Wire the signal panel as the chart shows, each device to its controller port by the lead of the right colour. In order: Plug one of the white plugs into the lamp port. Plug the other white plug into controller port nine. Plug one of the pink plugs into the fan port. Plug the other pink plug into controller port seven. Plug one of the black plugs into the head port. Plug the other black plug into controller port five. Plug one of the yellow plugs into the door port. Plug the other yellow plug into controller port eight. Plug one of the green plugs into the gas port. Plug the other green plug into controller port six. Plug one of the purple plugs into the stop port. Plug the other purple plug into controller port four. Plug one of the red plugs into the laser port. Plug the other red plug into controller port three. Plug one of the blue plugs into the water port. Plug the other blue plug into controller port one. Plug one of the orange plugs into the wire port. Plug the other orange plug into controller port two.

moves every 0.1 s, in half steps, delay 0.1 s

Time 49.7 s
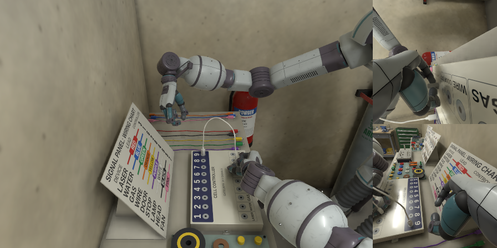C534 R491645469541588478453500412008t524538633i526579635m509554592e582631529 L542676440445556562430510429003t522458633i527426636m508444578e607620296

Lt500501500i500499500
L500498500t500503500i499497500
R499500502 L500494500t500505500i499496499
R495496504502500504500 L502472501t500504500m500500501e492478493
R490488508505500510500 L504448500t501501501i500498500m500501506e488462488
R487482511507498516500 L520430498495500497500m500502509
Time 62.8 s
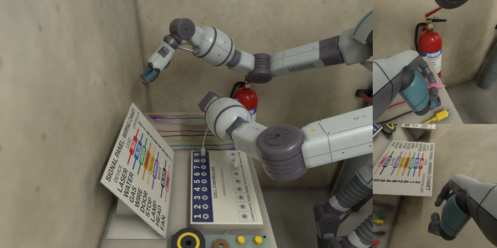C534 R458612494446583512465491407008t524538633i526579635m509554592e585621546 L557677503546589495488500401000t524457633i529428636m509444579e561610376

R514538520504504505500 L504482442502506513500e498476438
R521558531505506508500 L502482457502506513500
R523566539507508509500 L499478455503506518500
R527576544508508510500 L499474448503508523500
R531582542509508512500 L500470442503510525500
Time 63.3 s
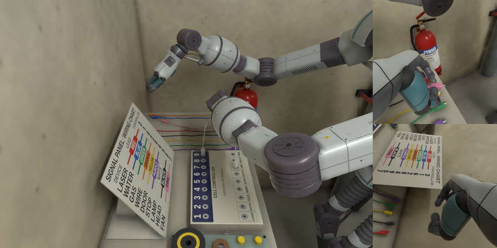C534 R463626502442579520461494408008t524538633i526579635m509554592e596630552 L557671490530595495483500402000t524457633i529428636m509444579e560603360

R533588546509510512500 L500466442506512529500e502458434
R534592548510510511500 L500466446508512530500e505456433
R534590548510510511500 L498464452508514533500
R532588547510508511500 L499462460508514533500
R530584544510508511500e570542516 L500464465510514534500
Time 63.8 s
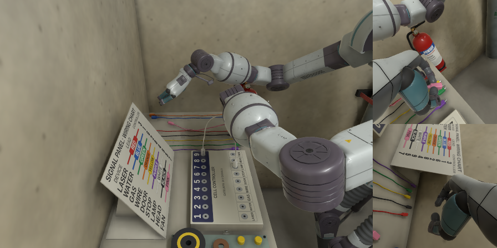C534 R471649515437571531454497412008t524538633i526579635m509554592e615642560 L555662476501600500472500404000t524457633i529428636m509444579e562592343

R528582543510508511500e566540511 L498464473511514532500
R530584544510508511500e567538510 L499476483507510523500t502490496i500511494
R531588546512508512500 L498488492503504511500t501494498i499507497m500500499
R523564535509506508500 Lt502495498i500506497
R511528516
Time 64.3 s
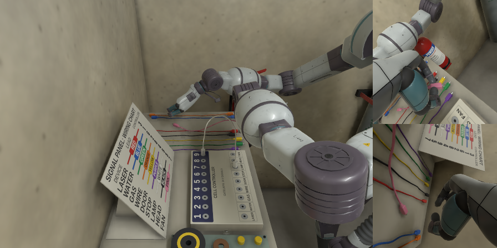C534 R478668525433563540448500414008t524538633i526579635m509554592e629649563 L554657472484599506465500406001t524457633i527428636m509444578e564589336

hold
R499502497
hold
hold
R500500500
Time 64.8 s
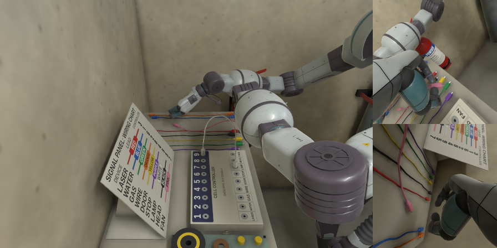C534 R479669526433562541448500415008t524538633i526579635m509554592e632651563 L554657472485599506465500406001t525458633i527428636m509444578e564589336

R499500497 L502498501
L502498501502500501500
hold
hold
R504522500501508503500
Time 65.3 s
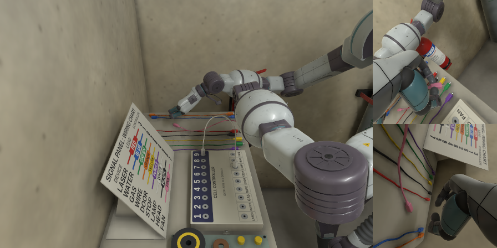C534 R479669526433562541448500415008t524538633i526579635m509554592e632651563 L554657473484599506465501406001t525458633i527428636m509444578e564589335

R509546501503516507500
R511560497505516508500 L500502500
R505550499503510507500
R503544499502506504500
R500542500
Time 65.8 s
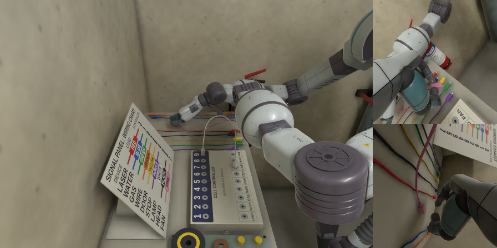C534 R480681526435558549440499420008t524538633i526579635m509554592e637660554 L554657473484599506465501406001t525458633i527428636m509444578e564589335

R500534500
R500526500
R501522498
R501520498
hold
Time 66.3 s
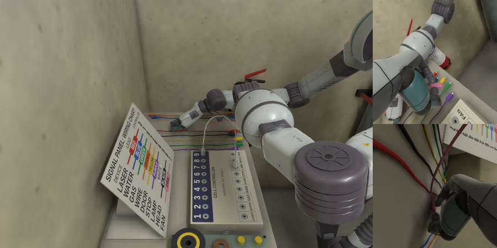C534 R480688526435558550439500421008t524538633i526579635m509554592e638662552 L554657473484599506465501406001t525458633i527428636m509444578e564589335

R500504500
hold
Rt500499500
Rt500501500i500499500
R500502500500498500500t500504500i500495500
R500500500
Rt500504500i500495500
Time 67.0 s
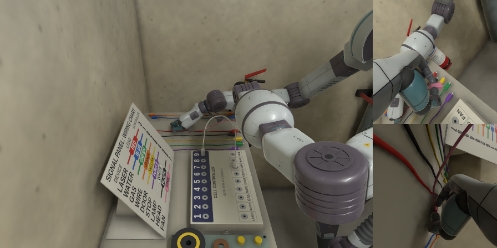C534 R480688526434557549440500420005t524540633i526577635m509554592e638662552 L554657473484599506465501406001t525458633i527428636m509444578e564589335

Rt500503500i501495500 Lt500494498m500500501
Rt500498500i500499500
R499502502t501501498i501497498m500500499
Rt501506496i501494496m500500496
R499498502t501510495i502491495
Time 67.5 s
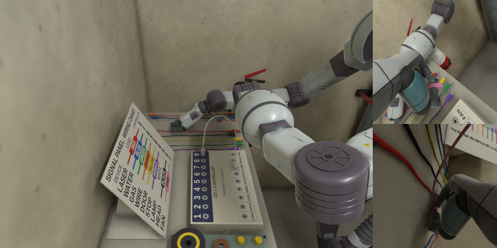C534 R480688526434557549440499420002t524542633i527573635m509554592e638662553 L554657473484599506465501406001t524458633i527428636m509444579e564589335

R504478500499498497500i502491496m500500496
R508452498497498493500t501508497i501492497m500500496e492482516
R510428495491498488500i501493497m500500496 L501496498t501495498
R511426490486494480500i501492496m500500496 L506496494501500503500
R509432489481490473500t502510496i502491496m500500496 L514490488501500505500
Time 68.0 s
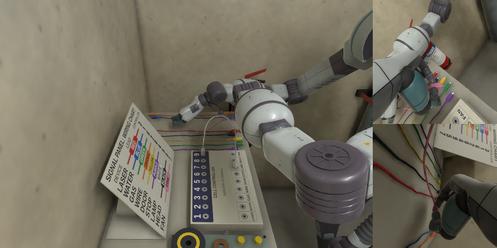C534 R483676525438565544442500419000t524543632i527572635m509555584e635656558 L555657472483598507465500406001t524458633i527428636m509444579e565588335

R507442488479488469500i502490495m500500496 L522484483502500508500i501505497
R505450487480486467500t502511496i502489495m500500496 L524480479504500509500
R506458483480486467500m500501497 L523484477504500509500
R505460480478488466500 L522484476504500509500
R505462473479492464500 L519484476504500509500
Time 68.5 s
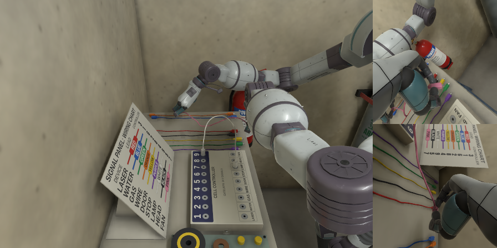C534 R485665521453584527451500413000t524543633i527572635m509555579e625645564 L560653468476597509465500406001t524458633i527428636m509444579e567587329

R507462453480498463500 L515486474504502509500e514486469
R510464433480504463500 L512488472504502509500
R511468411481508465500 L508492472503500511500
R511470399481512470500 L504494474504500509500
R511472392481514473500 L503496476504500509500
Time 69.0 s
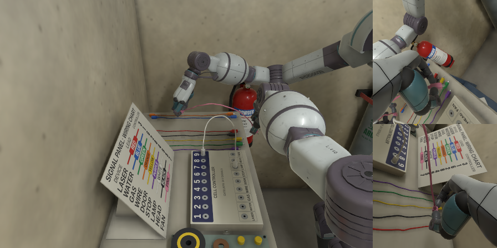C534 R489656501483598510448500414000t524543633i527572635m509556579e607639555 L562649461467593513465500406001t524458633i527428636m509444579e572585319

R511478392483514474500t502510496i502490495 L500498477502500508500
R509482391485514475500t502511495i502489494 L499498478502500508500
R508484393482514475500 L500498477504502509500
R508486393480514474500 L501498475504502509500
R508490397478514475500 L500498472504502509500
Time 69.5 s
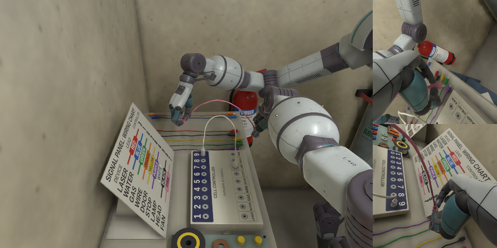C534 R493651473506600496438501422000t524543633i528572635m509556579e596641540 L562648455459590516464500407001t524458633i527428636m509444579e577585311

R506494413476514474500t502509496i501491495e478518436 L499498471504502509500
R504500430474514473500t502508497i501492496 L499500471504502512500
R503502444474514473500t502507497i501493496 L496500472504502512500
R503504453473512475500t502504498i501495497 L497498470503502511500
R509508447472512476500t501504498 L494498466505504510500
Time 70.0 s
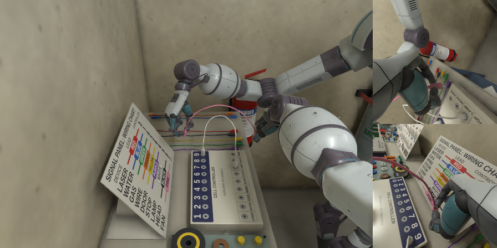C534 R495650453528592472429500430001t525543633i527572635m509556579e592645526 L561648447451585520462500407001t524458633i527428636m509444579e585586302

R520518440476512478500i501495498 L494500464504504512500
R542540441481510484500t501505498 L494500464504504512500
R563562454486506492500 L493498468505502510500
R573578476492504498500 L491500469505502510500
R570578493t501507498i501494497 L490500471504504509500e532488470
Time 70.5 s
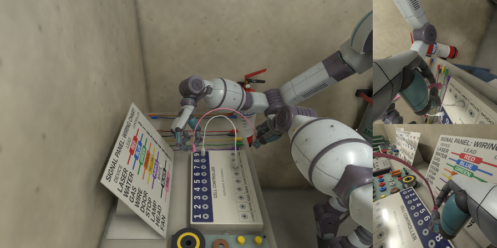C534 R507662440535583456423499436001t525543633i527572635m509556579e604658521 L559648438444579525460500408001t524458633i527428636m509444579e595586292

R544550501t501505498i500495497 L493500480503502507500e520486482
Ri500495498 L495500492501500503500e507492492
R500502500
hold
hold
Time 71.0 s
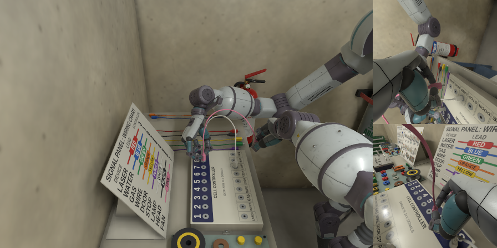C534 R512668440535583456423498436001t524543633i527572635m509556579e610662522 L558647436441577526459500409001t524458633i527428636m509444579e597584290

hold
hold
hold
L500500500
hold
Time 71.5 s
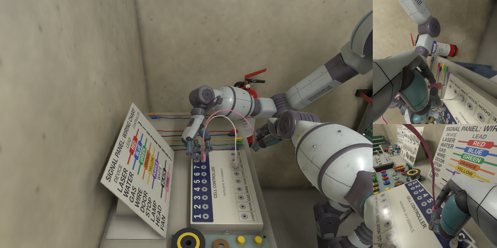C534 R512668440535583456423498436001t524543633i527572635m509556579e610662522 L558647436441577526459500409001t524458633i527428636m509444579e597584290

hold
R501506498t501507497i501492496
R501514498499500502500t501508497
R502520497
R501520498499502502500
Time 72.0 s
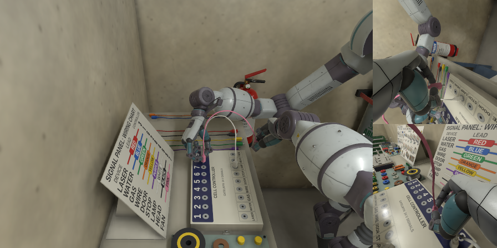C534 R513671440535583456423498436000t524543633i527572635m509556579e611663522 L558647436442577526459500409001t524458633i527428636m509444579e597584290

R501518498
R500516500501500503500
R500512500t502508497
R500510500
R500510500
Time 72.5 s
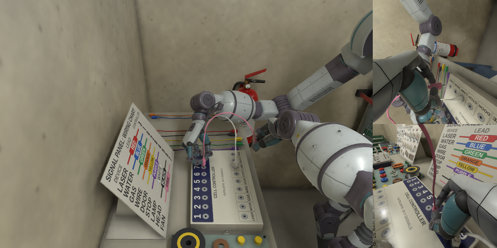C534 R513674439533583456423497436000t524543633i527572635m509556579e613664522 L558647436441577526459500409001t524458633i527428636m509444579e597584290

R500508500
R501508498i502491496
R501508498t501510496i502490495
R501508498t501512495i502488494
R500508500t502514494i503486493
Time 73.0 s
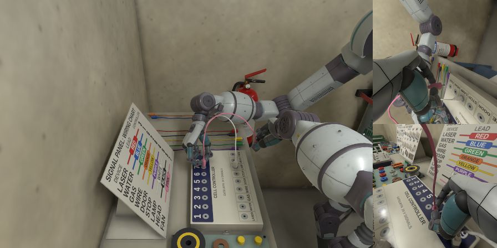C534 R513675439533583455423497436001t525543633i527572635m509556579e613665522 L558647436441577526459500409001t524458633i527428636m509444579e597584290

Rt502516493i503485492
R501508498t502518491i503483490
R499508497
R501512498
R501514498
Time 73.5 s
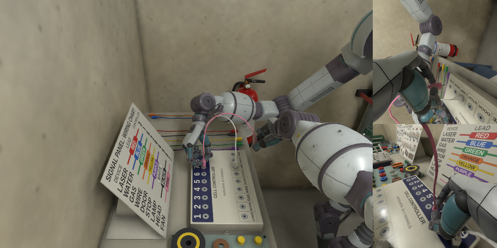C534 R513676439533583455423496436000t525543633i527572635m509556579e613665522 L558647436441577526459500409001t524458633i527428636m509444579e597584290

R501518498
R501520498
R501522498
R501518498
R501520498
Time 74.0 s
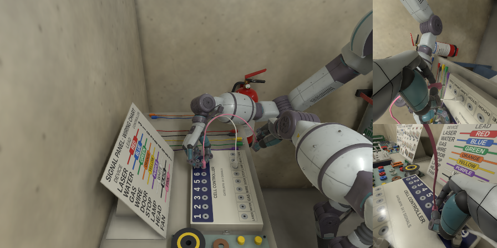C534 R513677439533583455423496436001t525543633i527572635m509556579e614665521 L558647436441577526459500409001t524458633i527428636m509444579e597584290

R501522498
hold
hold
R501510498
R503502499500500500500t501515493i503486493m500500502
R503500499t500506497i501495497m500499507
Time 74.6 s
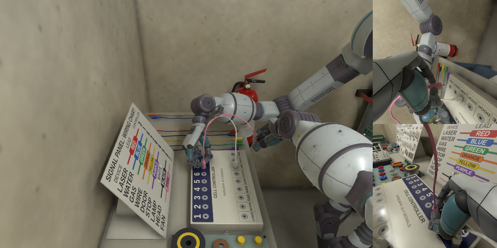C534 R513677439533583456423496436001t525543633i527572635m509556579e614665522 L558648436442577526459500409001t524458633i527428636m509444579e597584290

R501498498t499497500i499504500m500499511
Rt498494501i497507501m500501509
R500498500t499494501i498507501m500500507
R500498500t499496501
R500494500t500499500i500501500
